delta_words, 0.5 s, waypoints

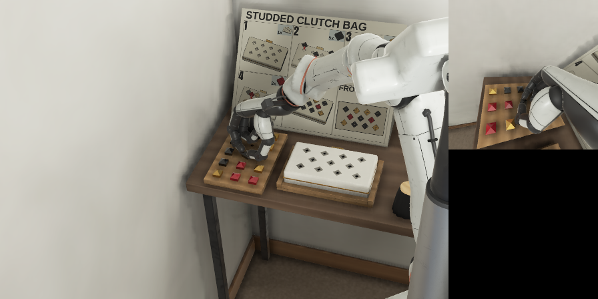R -34 1023 1168, -24 94 -24, -64 4 77, 3, tips 24 48 155, 26 83 157, 9 61 105, -14 57 94, -30 55 84. Camera 1026, -6 65 76, 100 9 0

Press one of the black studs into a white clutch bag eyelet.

R up 7 tipaway 0 close 3t500507498i501494497m500500492r500500492l501501493
